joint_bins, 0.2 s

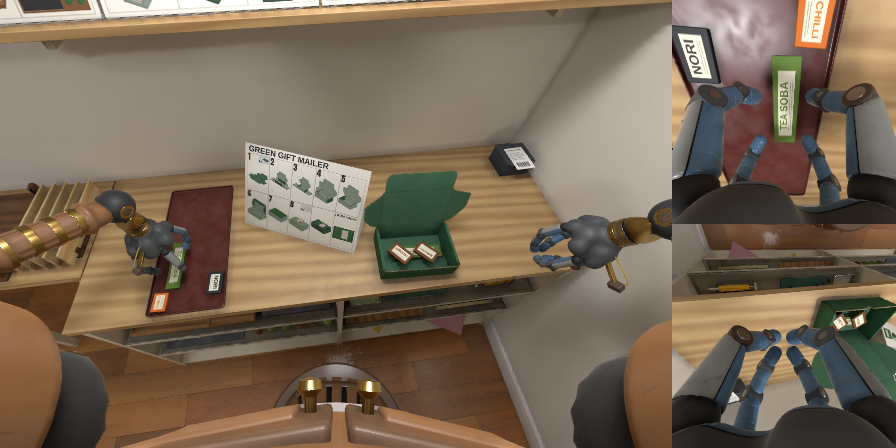R joints 106 64 -98 109 79 -77 -51, 485 -562 195, 22 28 -93, 56 75 36, 18, tips 0 -19 179, 18 0 178, 0 19 178, -19 0 179. L joints 84 76 -120 100 69 -64 -11, 513 545 62, 0 0 -100, -81 58 0, 90, tips 0 55 179, 55 0 179, 0 -55 179, -55 0 179. Torso joints 542. Base. Head 1 57. Camera 104 1 922, 54 1 -84, 2 -100 0

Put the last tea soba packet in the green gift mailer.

128 128 128 128 128 128 128 24 128 128 128 128 128 128 128 128 128 128 128 128 125 124 123 119 126 134 124 117 128 128 128 128 128 128 128 128 128 128 128 128 128 128 128 128 128 128
